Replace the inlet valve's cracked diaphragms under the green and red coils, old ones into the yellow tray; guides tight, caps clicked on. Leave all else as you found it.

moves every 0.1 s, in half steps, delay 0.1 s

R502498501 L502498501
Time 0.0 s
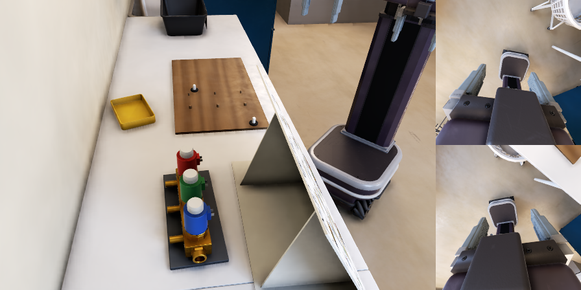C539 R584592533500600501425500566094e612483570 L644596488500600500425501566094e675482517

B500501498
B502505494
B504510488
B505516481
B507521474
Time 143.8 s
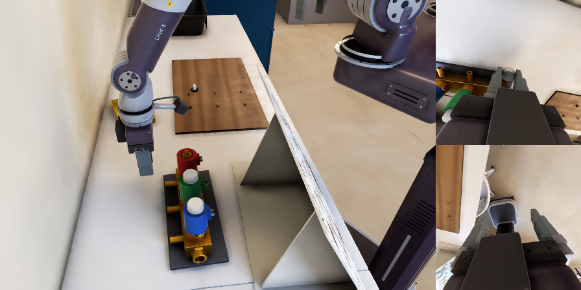C539 R579592537501600500578499563094e612484503 L461634388501600500482500598028e502522395

L502542500
L504522498
L502508498
hold
hold
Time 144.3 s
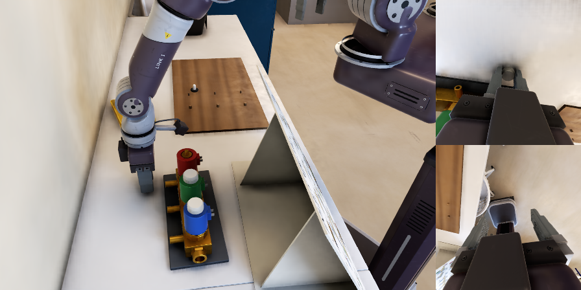C539 R579592537501600500578499563094e612484503 L461642388500600500483500598028e501528395

hold
L502500500500500500514
hold
hold
hold
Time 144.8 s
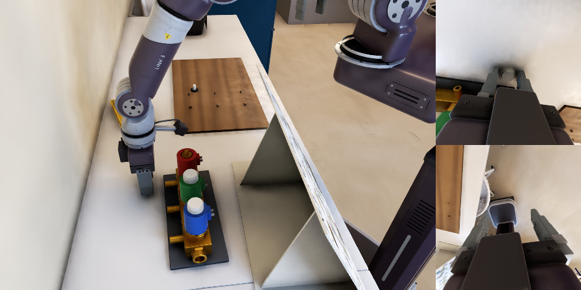C539 R579592537501600500578499563094e612484503 L460642388500600500483500598042e501528395

L504488500
L504470500
L506446499
L510422499
L520406498500500500514
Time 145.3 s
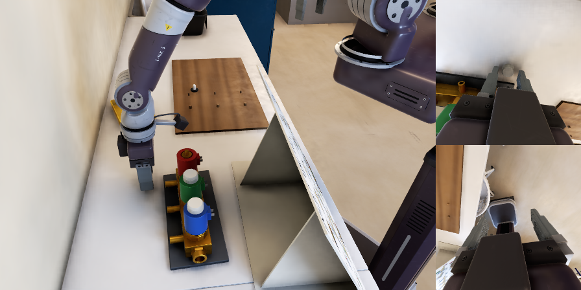C539 R579592537501600500578499563094e612484503 L461635388500600500483500598042e504519395

L535398496
L553406494
L573422492
L579444493
L577466493
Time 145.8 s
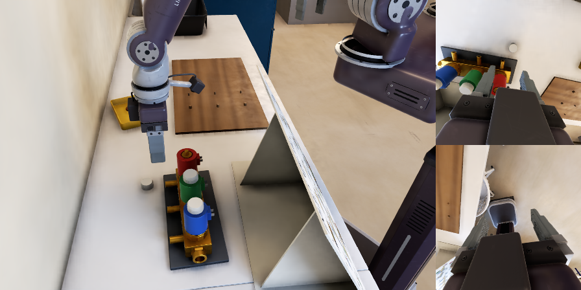C539 R579592537501600500578499563094e612484503 L473612386499600499483500598056e516497395

L561484493
L543492495
L524496499
L512498499
hold
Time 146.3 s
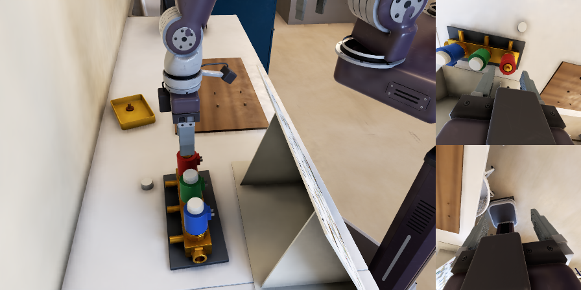C539 R579592537501600500578499563094e612484503 L484609386500600500483500598056e521492395

hold
hold
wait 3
L502512500
L502528500
L502544500
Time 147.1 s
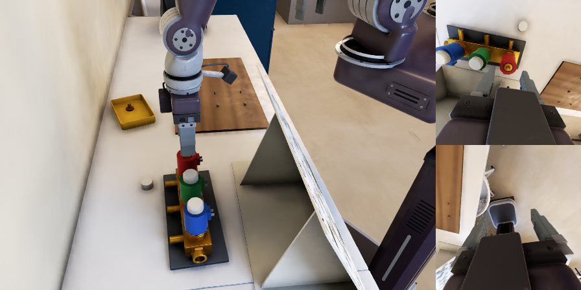C539 R579592537501600500578499563094e612484503 L484611386500600500483500598056e519494394

L504548498
L504538498
L504524500
hold
L502500500
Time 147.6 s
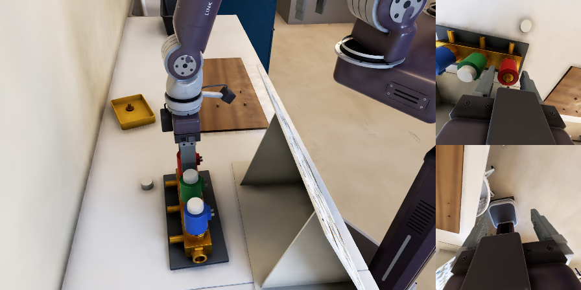C539 R579592537501600500578499563094e612484503 L484621386500600500483500598056e515501393

hold
L502498498500500500476
hold
hold
hold
hold
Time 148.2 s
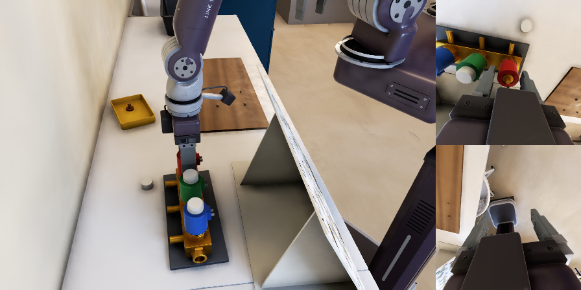C539 R579592537501600500578499563094e612484503 L484621385500600500483500598056e515501393

hold
hold
L502498500
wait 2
L502482500
L502464500
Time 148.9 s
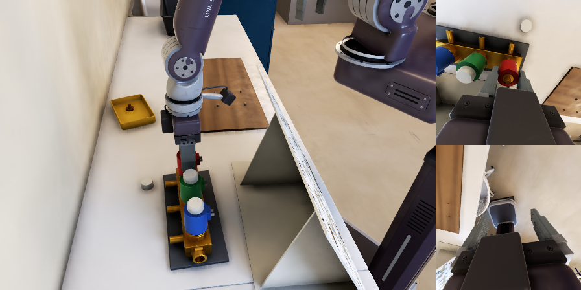C539 R579592537501600500578499563094e612484503 L484620385500600500483500598042e516500393

L504442500
L504430500
L502428500
L498440504
L482464520
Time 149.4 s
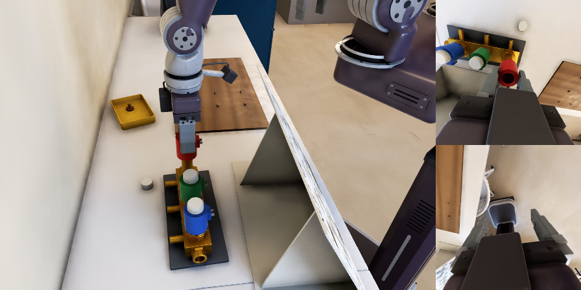C539 R579592537501600500578499563094e612484503 L484606386500600500483500598042e523489395

L462486536
L444512550
L437534559
L443560554502500502500
L455578541
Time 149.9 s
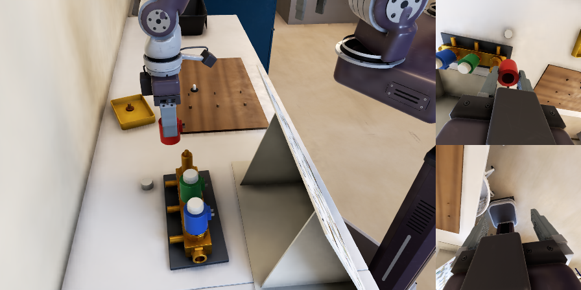C539 R579592537501600500578499563094e612484503 L472608397501600499482501598042e514498402

L471590527
L482594518
L493582509
L500564504
L502540500
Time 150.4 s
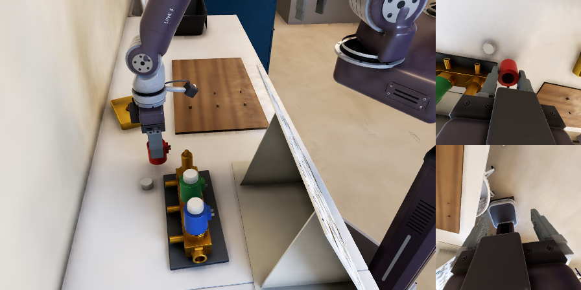C539 R579592537501600500578499563094e612483503 L465632403500600500482500598042e504516405

L504522498
L502508498
hold
hold
hold
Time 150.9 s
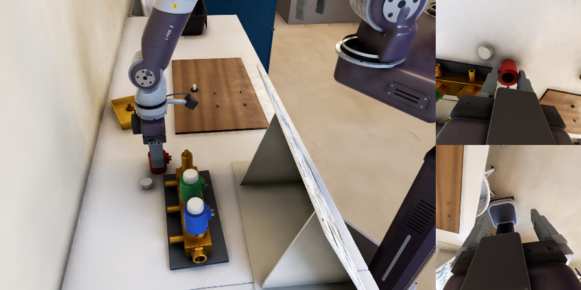C539 R579592537501600500578499563094e612484503 L465635403500600500482500598042e503519404

L502498500
hold
hold
hold
L502496500
hold
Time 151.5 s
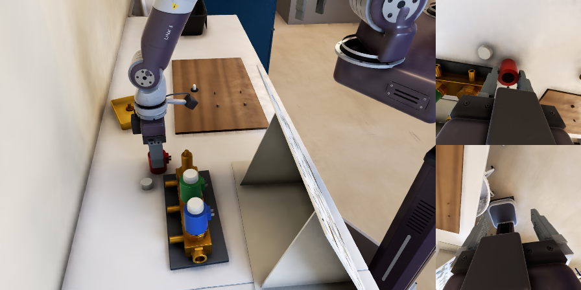C539 R579592537501600500578499563094e612484503 L465635403500600500482500598042e504519405

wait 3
L504498498500500500514
hold
L502498500
hold
L502490500500502500500
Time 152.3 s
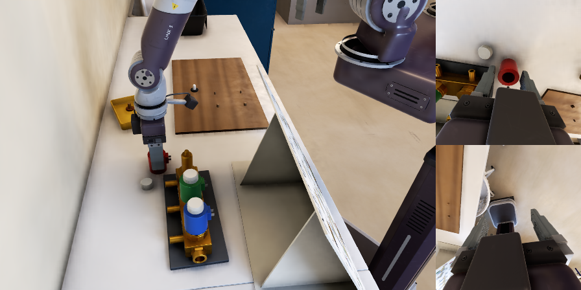C539 R579592537501600500578499563094e612484503 L465635403500600500482500598056e504519405

L504478498500504500500
L506466497500518500500
L508456497500542500500
L509450495500566500500
L511450491500588500500
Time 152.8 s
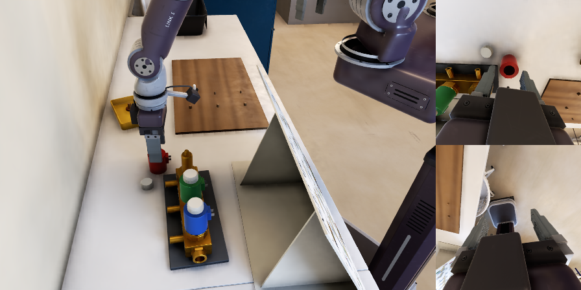C539 R579592537501600500578499563094e612484503 L466626402500600500511500599056e506511404

L516452488500600500503
L518454486500604500500
L522458482500604500495
L527462479500604500500
L531466475500604500500
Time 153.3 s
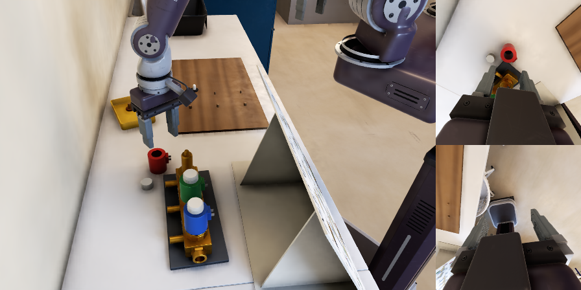C539 R579592537501600500578499563094e612484503 L470615398500600500586500551054e512501402

L535472472500606500500
L536476470500604500500
L536482468500602500500
L538486468500592500500
L540490468500572500500
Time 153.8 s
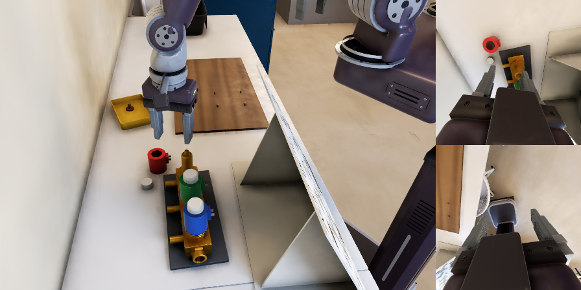C539 R579592537501600500578499563094e612484503 L479610390500600501593500463054e518494397

L534492472498546500500
L524496481498522500500
L516498488
L509498495
L506498499500500500500
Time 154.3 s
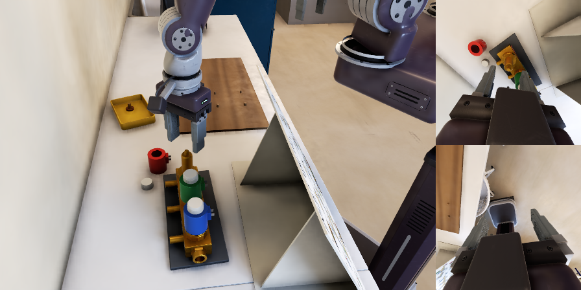C539 R579592537501600500578499563094e612484503 L484609386500600500583500444054e521492394

hold
hold
hold
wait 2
L502514498
L502532498
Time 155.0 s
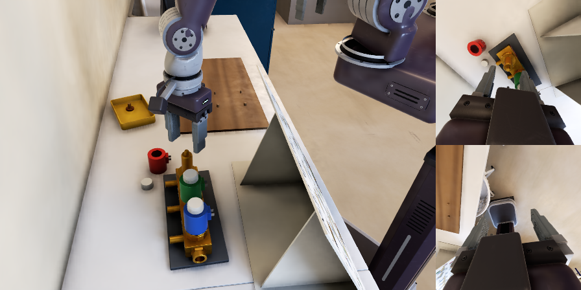C539 R579592537501600500578499563094e612484503 L484610386500600500582500443054e520493394

L502556498500498500500
L500570498
L502572498
L504564498
L504546500
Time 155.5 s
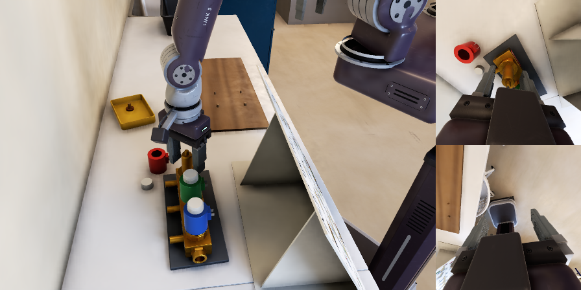C539 R579592537501600500578499563094e612484503 L484628385501600500583499444054e513506392

L502528500
L502512500
hold
hold
L504498500500500502479
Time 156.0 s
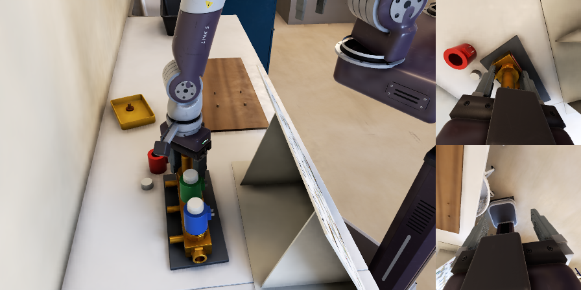C539 R579592537501600500578499563094e612484503 L484632385500600500583500444052e511510392

hold
hold
hold
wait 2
L504498498500488500500
L504498498500476500500
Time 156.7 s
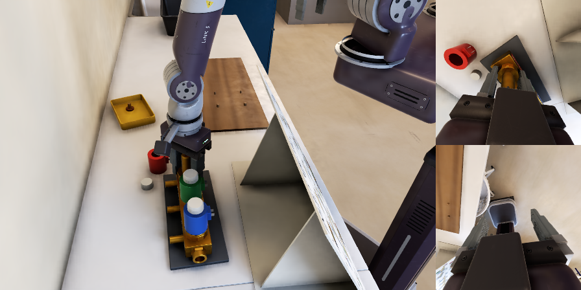C539 R579592537501600500578499563094e612484503 L484632385500600500584500446044e511510392

L504498498500460500500
L504498498500446500500
L504498500500426500500
L502498500500410500500
L502498500500398500500
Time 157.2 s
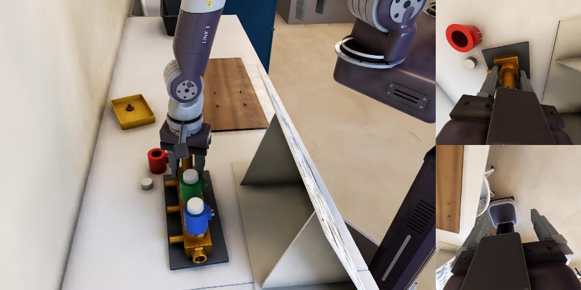C539 R579592537501600500578499563094e612484503 L484632385500600500600500507044e511509392

L502498498500394500500
L502498498500390500500
L502498498500390500500
L502498498500392500500
L502498498500390500500
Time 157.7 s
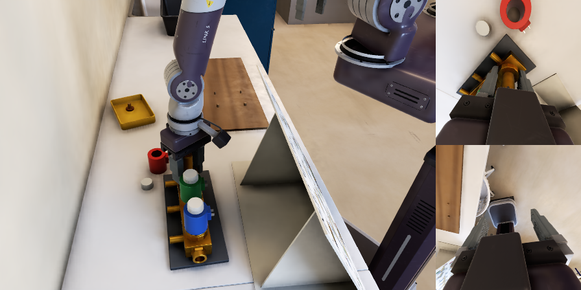C539 R579592537501600500578499563094e612484503 L484632385500600500557500582044e511509392

L502498498500390500500
L502498498500392500500
L502498498500390500500
L502498498500390500500
L502498498500392500500
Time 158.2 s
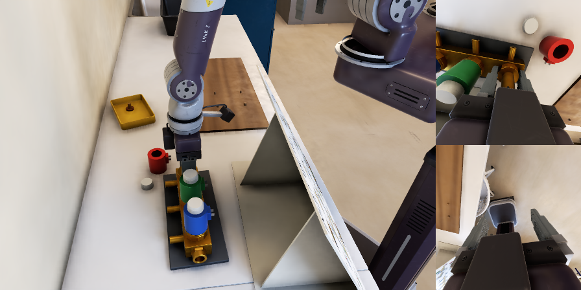C539 R579592537501600500578499563094e612484503 L484632386500600499463500593044e511509392

L502498498500392500500
L502498498500390500500
L502498498500390500500
L502498498500392500500
L502498498500390500500
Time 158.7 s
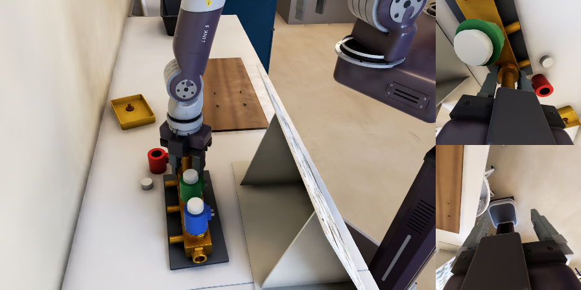C539 R579592537501600500578499563094e612484503 L484632386500600500402500520044e511509392

L502498498500390500500
L502498498500390500500
L502498498500392500500
L504498498500392500500
L504498498500400500500
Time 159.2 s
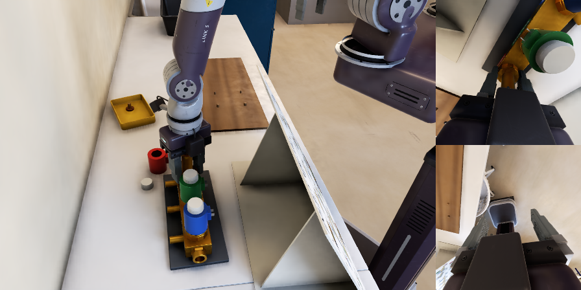C539 R579592537501600500578499563094e612484503 L484631386500600500430500429044e511509392

L504498498500410500500
L504498498500434500500
L504498498500456500500
L504498498500478500500
hold
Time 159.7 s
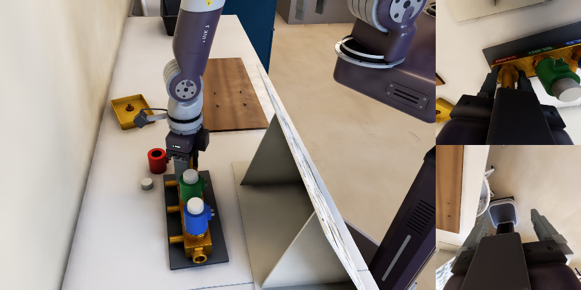C539 R579592537501600500578499563094e612484503 L484631386500600500476500403044e512509392

hold
L504498498500502500514
L504498498500510500510
L504498498500532500500
L502496500500558500500
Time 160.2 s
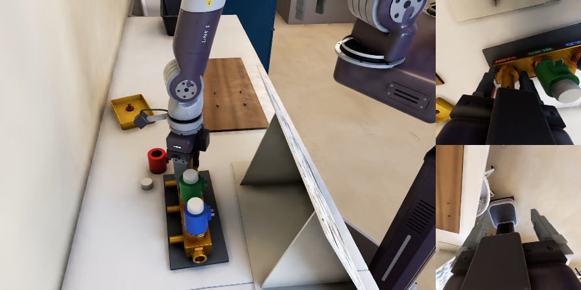C539 R579592537501600500578499563094e612484503 L485632385500600500467500406054e512509392

L500498500500584500500
L500498500500600500500
L502498500500606500500
L504496500502608500500
L504498498502610500500
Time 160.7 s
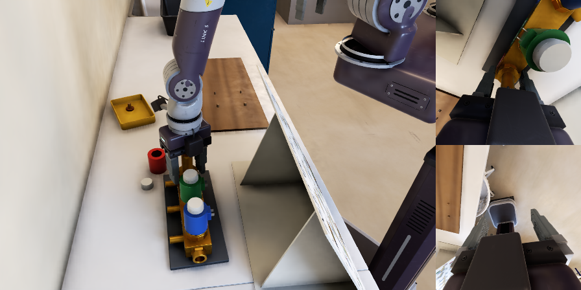C539 R579592537501600500578499563094e612484503 L484631385500600500406500465054e511509392

L502498498500610502500
L502498500500610502500
L502498500500610500500
L502498500500610500500
L502498500500610500500
